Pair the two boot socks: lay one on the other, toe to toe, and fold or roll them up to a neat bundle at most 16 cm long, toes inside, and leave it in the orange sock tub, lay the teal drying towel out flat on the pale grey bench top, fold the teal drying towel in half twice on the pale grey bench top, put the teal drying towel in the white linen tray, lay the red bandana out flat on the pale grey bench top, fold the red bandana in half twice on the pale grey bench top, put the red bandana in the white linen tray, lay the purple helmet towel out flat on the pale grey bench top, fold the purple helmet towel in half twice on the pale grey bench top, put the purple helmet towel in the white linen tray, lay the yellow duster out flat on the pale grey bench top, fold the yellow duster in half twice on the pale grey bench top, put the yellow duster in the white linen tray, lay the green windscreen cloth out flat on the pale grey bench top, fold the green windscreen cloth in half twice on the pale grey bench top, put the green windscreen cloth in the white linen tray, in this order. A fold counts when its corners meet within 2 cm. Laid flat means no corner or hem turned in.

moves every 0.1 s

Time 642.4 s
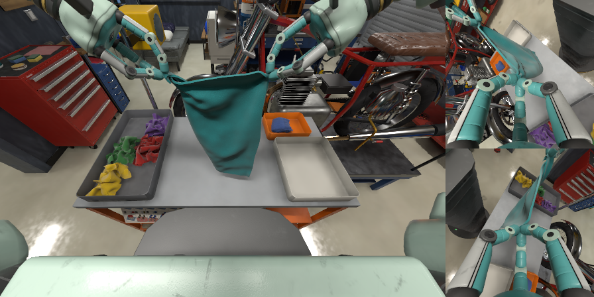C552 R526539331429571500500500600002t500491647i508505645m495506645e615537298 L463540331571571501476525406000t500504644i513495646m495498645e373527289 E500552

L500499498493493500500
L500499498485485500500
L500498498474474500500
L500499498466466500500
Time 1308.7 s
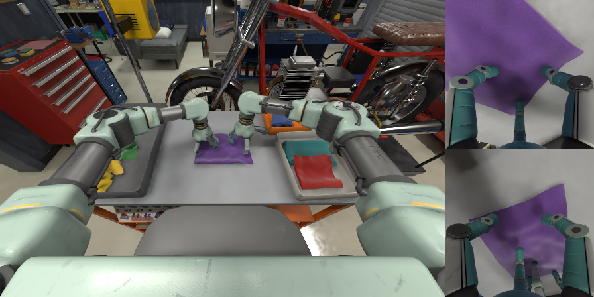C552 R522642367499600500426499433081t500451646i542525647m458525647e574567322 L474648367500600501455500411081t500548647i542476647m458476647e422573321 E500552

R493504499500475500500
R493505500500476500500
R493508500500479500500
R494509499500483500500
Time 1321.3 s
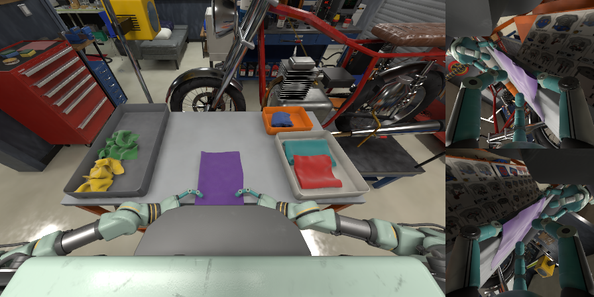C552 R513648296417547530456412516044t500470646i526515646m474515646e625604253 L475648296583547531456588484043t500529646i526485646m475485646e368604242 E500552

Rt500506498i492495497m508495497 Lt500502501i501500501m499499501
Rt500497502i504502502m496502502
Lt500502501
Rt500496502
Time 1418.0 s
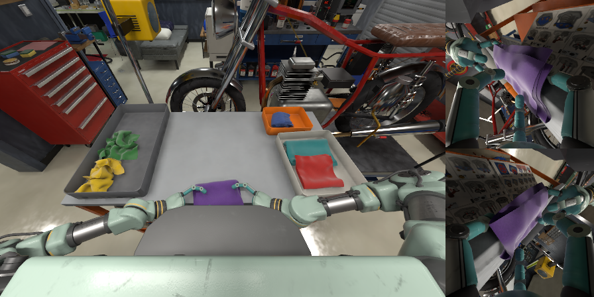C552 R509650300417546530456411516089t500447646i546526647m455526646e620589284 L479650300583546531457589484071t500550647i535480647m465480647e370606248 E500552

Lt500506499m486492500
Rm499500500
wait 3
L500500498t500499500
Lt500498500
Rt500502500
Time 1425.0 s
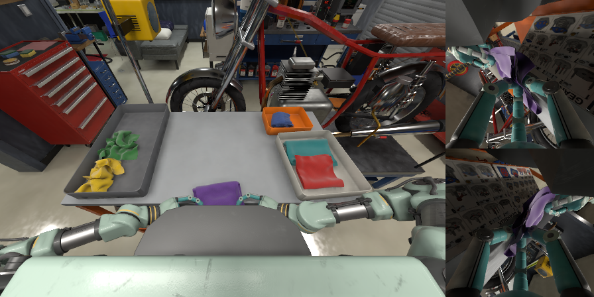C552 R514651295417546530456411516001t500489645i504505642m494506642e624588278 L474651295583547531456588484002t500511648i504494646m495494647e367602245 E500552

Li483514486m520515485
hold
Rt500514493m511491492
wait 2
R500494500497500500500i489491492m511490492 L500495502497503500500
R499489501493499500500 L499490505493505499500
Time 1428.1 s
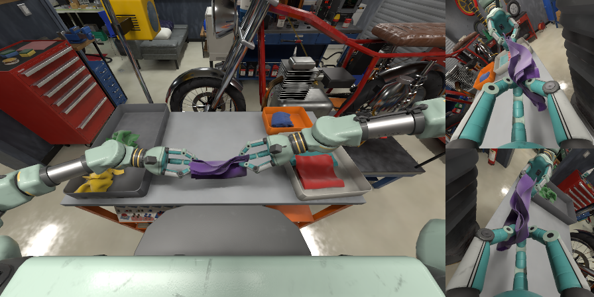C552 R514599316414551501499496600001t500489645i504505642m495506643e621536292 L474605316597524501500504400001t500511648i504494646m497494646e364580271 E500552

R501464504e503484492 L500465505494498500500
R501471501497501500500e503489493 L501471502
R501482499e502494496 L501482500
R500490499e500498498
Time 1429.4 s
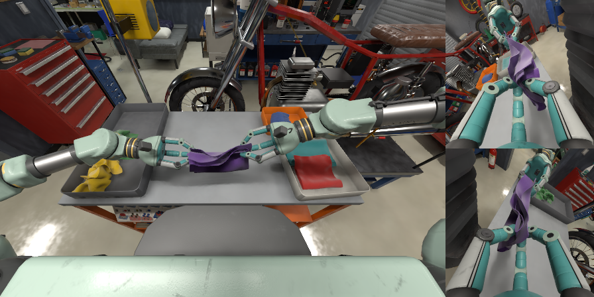C552 R515590317414551500500500600001t500489645i504505642m495506643e625530289 L475597317597523501501501400001t500511648i504494646m497494646e365574272 E500552

B498455500
B498446499
B498439499
B498435499
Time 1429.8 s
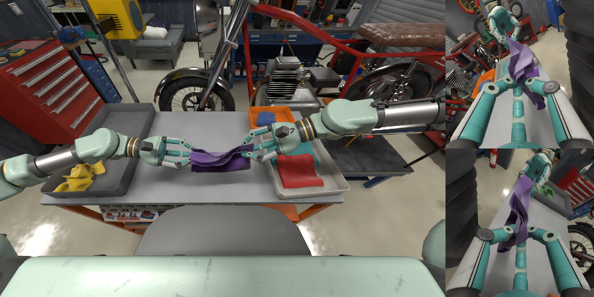C552 R515590317414550500500500600001t500489645i504505642m495506643e623531288 L475596317597524501501501400001t500511648i504494646m497494646e363574273 E500552

B498433500
B497434500
B498436500
B498441499
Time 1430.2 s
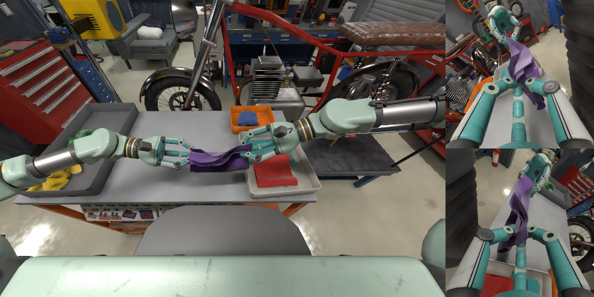C552 R514590317414551500500500600001t500489645i504505642m495506643e625530289 L474596317597524501501501400001t500511648i504494646m497494646e365574272 E500552

B498447499
B498456499
B499466500
B499478500
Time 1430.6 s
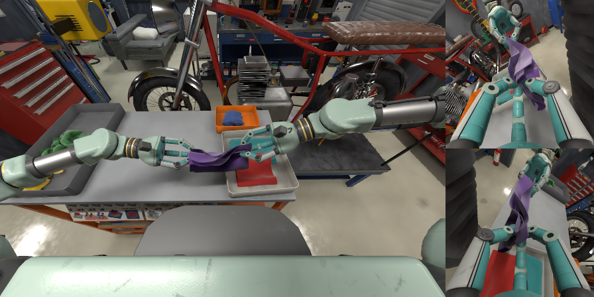C552 R513590317413550500500500600001t500489645i504505642m495506643e619530289 L474596317597524501501501400001t500511648i504494646m497494646e360574272 E500552

B500490500
hold
hold
hold
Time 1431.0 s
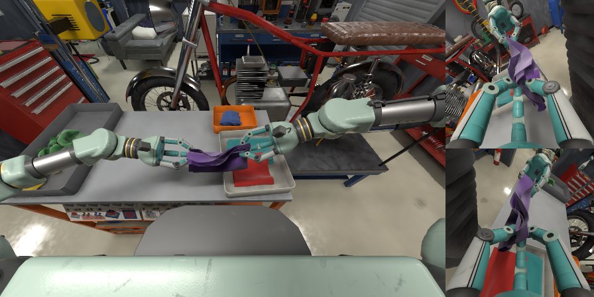C552 R513590317414551500500500600001t500489645i504505642m495506643e621530290 L474596317597524501501501400001t500511648i504494646m497494646e362574272 E500552

hold
hold
R503499498500500500500
R501499499
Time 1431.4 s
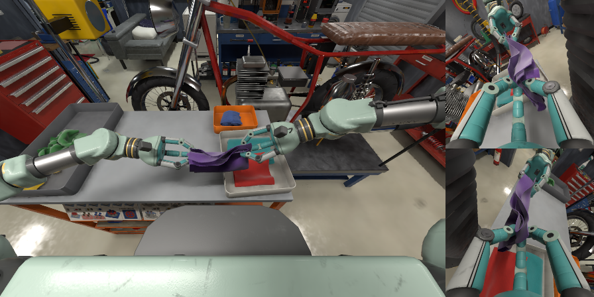C552 R514590317414551500500500600001t500489645i504505642m495506643e622530289 L475596317597524501501501400001t500511648i504494646m497494646e362574272 E500552

hold
hold
R504499501 L504499501
R511499503 L511499504
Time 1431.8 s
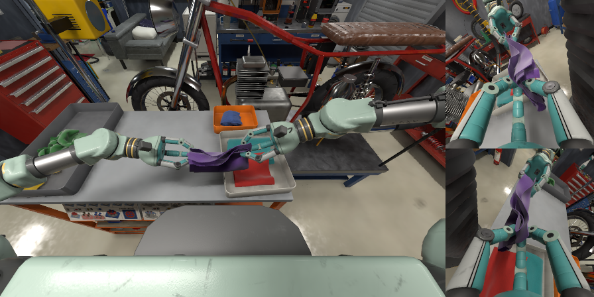C552 R514590317414551500500500600001t500489645i504505642m495506643e622530289 L475596317597524501501501400001t500511648i504494646m497494646e363574272 E500552

R519499507e512514489 L519500508
R524499510e515519486 L524501511
R528500512e516523484 L527501512
R529501513e514523485 L528502513
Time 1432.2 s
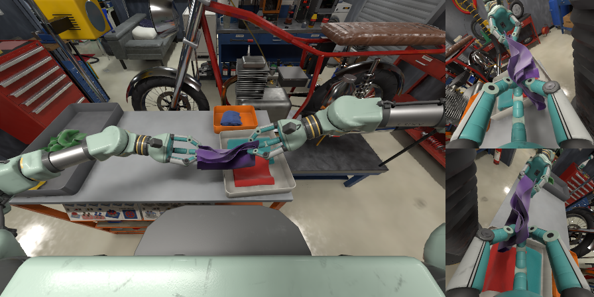C552 R519590319414551500500500600001t500489645i504505642m495506643e626535285 L480597320597524501501501400001t500511648i504494646m497494646e367577279 E500552

R529502514e513522486 L527503514
R528502514500499500500e510521489 L525503515
R528504516e508520492 L525504516
R527505517e506520494 L524504517
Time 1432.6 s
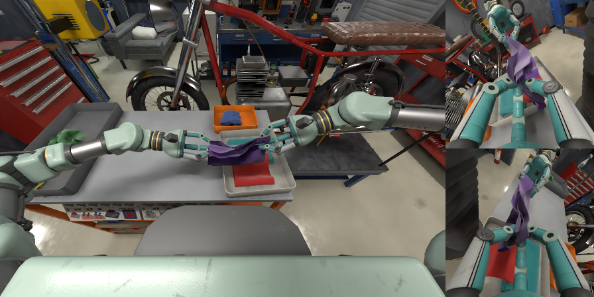C552 R530591325414551499499500600001t500489645i504505642m495506643e630541280 L490598326597524501501501400001t500511648i504494646m497494646e373578288 E500552

R525506518e504519497 L525505517
R524507518500501499500e502518499 L524506517500499500500
R522508518e501518501 L523507517500498500500
R521510518501502499500e500517501 L522509517500497500500
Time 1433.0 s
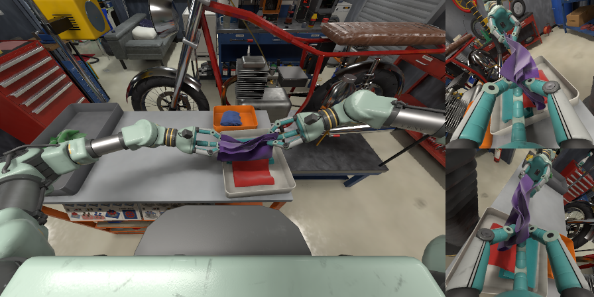C552 R538594331414551500500500600001t500489645i504505642m495506643e632548278 L498601331597524501501501400001t500511648i504494646m497494646e380581295 E500552

R520512518501503500500e500518502 L521511518
R519513519e499519502 L520514519499497500500e515509513
R518514518500503500500e498519504 L518515519e522513514
R516515518500503500500e497519504 L516516518499497500500
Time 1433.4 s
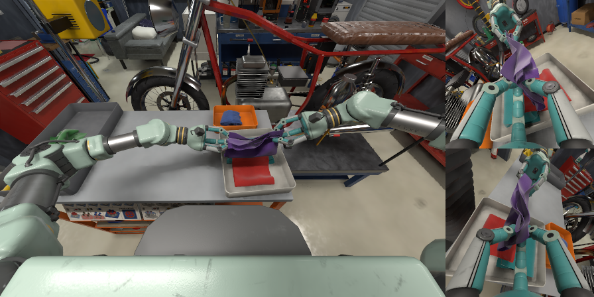C552 R544597337414551502502500600001t500489645i504505642m495506643e632553278 L504604337597524504504500400001t500511648i504494646m497494646e386583300 E500552

R513519516501503500500e496520505 L514519518500497500500
R511521515501503500500e495522506 L511521516500496500500
R507524513500505500500e495522505 L506524513499495500500
R504526512500508499500e496523502 L502527509498492500500
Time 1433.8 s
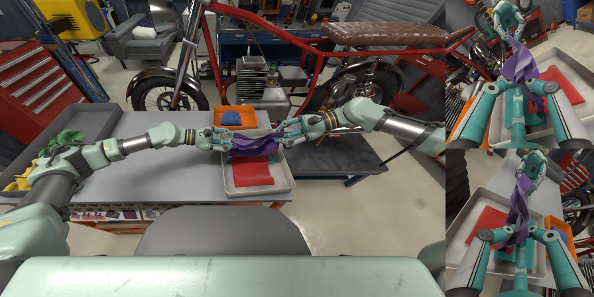C552 R549605343414551505506499600001t500489645i504505642m495506643e631560279 L509612344597524507508499400001t500511648i504494646m497494646e392589302 E500552

R501527509499510499500e498522499 L498528507497490500500
R500527507499512499500 L497528506495488501500
R499523506497514499500 L498524505492487501500
R499517507494516499500 L499518505489485501500
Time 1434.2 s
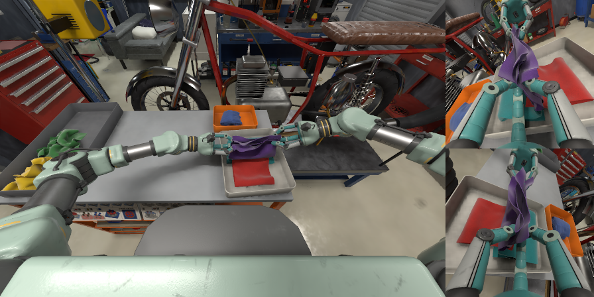C552 R549614346416552515518501598001t500489645i504505642m495506643e631566277 L508621347595525517519494402001t500511648i504494646m497494646e393592301 E500552

R499511508492517498500 L500511504487483501500
R499509508490517498500 L500507504485483502500
R499507508490517497500 L500505505484483502500
R499506509490517497500 L499505506484483502500
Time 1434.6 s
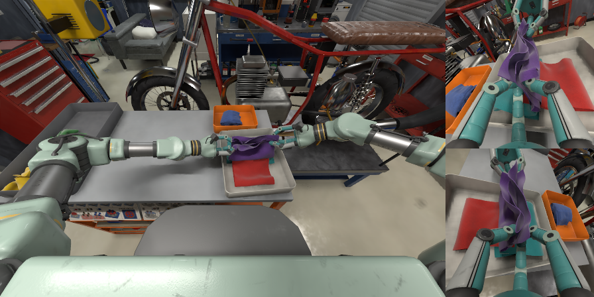C552 R549618350420555525536510593001t500489645i504505643m495506643e631565277 L509624349591530530537479409001t500511648i504494646m497494646e394580308 E500552

R498506509489516497500 L498505506484483503500
R498506510489516497500 L498505506484483503500
R498506510487515496500t500515492 L498505507483484504500
R498507511486514495500 L499506508482485505500
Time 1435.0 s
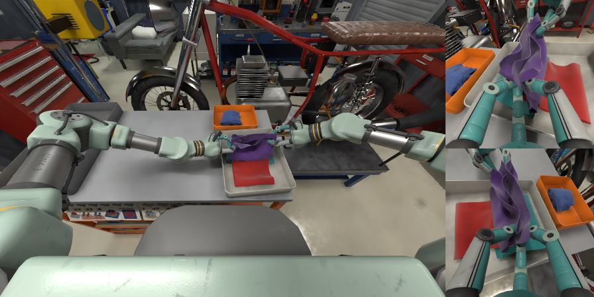C552 R549620353426560531550519584001t500489645i504505643m495506643e629561281 L509626351584538539552467421001t500511648i505494646m497494646e401567315 E500552

R499507512485513494500 L499506509481487506500m518515485
R499508512485512494500 L500506509481488506500
R500508513486512494500 L499506509481487506500e533461516
R500508513486512494500e488491517 L499505509481487505500e535462514
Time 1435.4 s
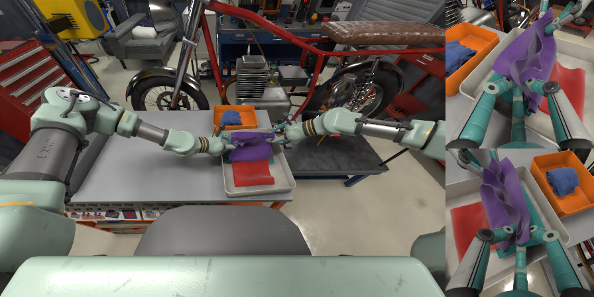C552 R549624358435571529564530570001t500489645i504505643m495506643e625556287 L509630354574553541566454440001t500511648i505495646m497494646e410555320 E500552

R499506511488510495500m511490491e482485524 L499504508484489505500e534466511
R499504508490508496500e485488520 L499503506488492504500e528475508
R499502505e489489514 L499502503493495502500e517485504
hold
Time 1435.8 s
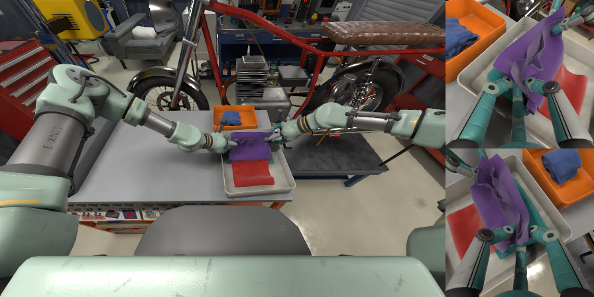C552 R549627361441577526572535560001t500489646i504506643m495506643e621552293 L509632357568562540573449455001t500511648i505495646m497493646e419546323 E500552

hold
R500498498500501499500
hold
hold
